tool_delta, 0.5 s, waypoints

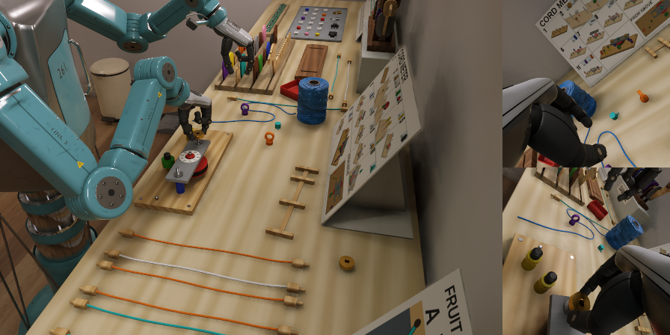R -139 549 901, 0 100 0, 70 0 72, 13, tips 15 27 124, 15 64 125, 6 45 62. L -38 468 1100, 0 100 0, -99 0 12, 17, tips 15 -25 124, 15 -69 126, 7 -44 74. Base. Camera 643, -1 59 81, 100 1 0

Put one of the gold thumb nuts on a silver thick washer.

R500500502500500500487t501512497i502488496 L500500500499500501499t500499500i500500500m500500500 B500500500
